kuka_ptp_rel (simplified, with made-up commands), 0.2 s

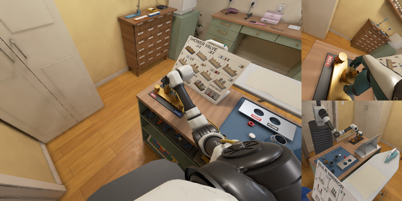R joints 20 25 94 22 -77 4, 537 -382 67, -1 -1 -100, 100 -6 -1, 61, tips 15 9 124, 24 85 126, 6 84 126, -10 40 66, -21 40 59. Torso joints 405. Base. Head -25 50. Camera 65 -37 643, 57 -27 -77, -42 -91 0

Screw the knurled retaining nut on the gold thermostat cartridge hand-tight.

PTP_REL {A1 3.33, A2 4.70, A3 -5.27, A4 18.51, A5 -1.79, A6 -22.87}
GRIP(60.7)
